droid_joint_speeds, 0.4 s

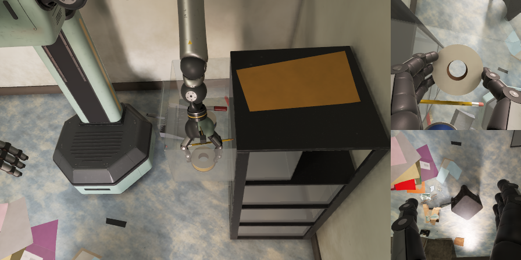R joints 121 -8 -116 70 -71 39 78, 554 78 937, 0 0 -100, 0 100 0, 126, tips 0 -75 145, 23 74 147, 0 74 147, -23 74 147. L joints 8 105 -54 108 -18 -8 -165, 404 598 696, 42 8 -90, 12 -99 -3, 76, tips 0 50 145, 23 -36 146, 0 -44 147, -23 -39 147. Torso joints 607. Camera 897 646 1560, -57 -7 -82, -2 100 -8

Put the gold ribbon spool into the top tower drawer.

[0.00, 0.00, 0.00, 0.00, 0.00, 0.00, 0.00, 0.00, 0.000, 0.000, 0.000, 0.000, 0.000, 0.000, 0.000, 0.000, 0.000, 0.000, 0.000, 0.000, 0.00, 0.01, 0.01, 0.01, -0.01, 0.00, 0.01, 0.42, 0.000, 0.027, 0.000, 0.000, 0.000, 0.000, 0.000, -0.025, 0.001, 0.000, -0.013, 0.003, 0.000]
